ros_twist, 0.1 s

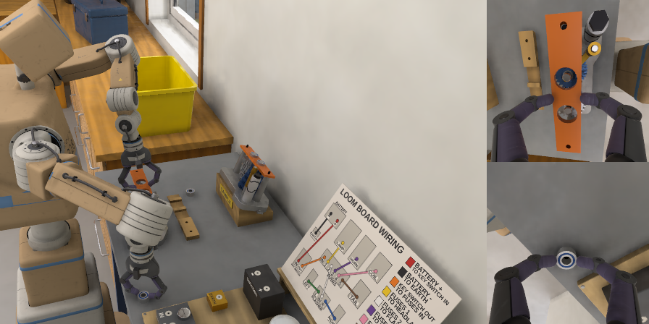R 232 -333 870, 0 -1 -100, 80 -61 0, 27, tips 0 -24 130, 0 20 130. L 301 3 1001, 11 -10 -99, -99 -1 -11, 37, tips 0 26 130, 0 -28 131. Base. Camera 83 -1253 1865, 36 78 -51, 92 -38 7

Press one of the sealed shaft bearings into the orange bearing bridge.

right_twist: {linear: {x: 0.000, y: 0.000, z: 0.000}, angular: {x: 0.00, y: 0.00, z: 0.00}}
right_gripper: {position: 0.012}
right_thumb: {thumb_x: 0.000, thumb_y: 0.009, thumb_z: -0.001}
right_index: {index_x: 0.000, index_y: 0.000, index_z: 0.000}
left_twist: {linear: {x: 0.001, y: 0.001, z: -0.005}, angular: {x: 0.00, y: 0.00, z: 0.00}}
left_gripper: {position: 0.022}
left_thumb: {thumb_x: 0.000, thumb_y: 0.000, thumb_z: 0.000}
left_index: {index_x: 0.000, index_y: 0.000, index_z: 0.000}
cmd_vel: {linear: {x: 0.000, y: 0.000}, angular: {z: 0.00}}
